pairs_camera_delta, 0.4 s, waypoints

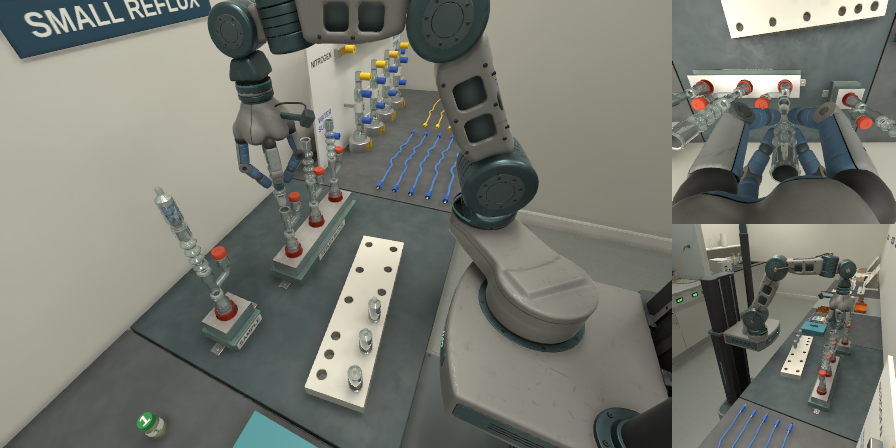R -122 -96 617, 8 75 66, -94 27 -20, 21, tips 0 -19 158, 20 0 158, 0 20 158, -20 0 157. Base. Camera 604, -7 -75 -66

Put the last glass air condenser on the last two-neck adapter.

position x=+2 y=+9 z=+7 grip=-15 thumb thumb_x=+0 thumb_y=+11 thumb_z=-5 index index_x=-16 index_y=+0 index_z=-8 middle middle_x=+0 middle_y=-17 middle_z=-8 ring ring_x=+14 ring_y=+0 ring_z=-7 | base forward=+0 left=+0 turn_left=+0.0
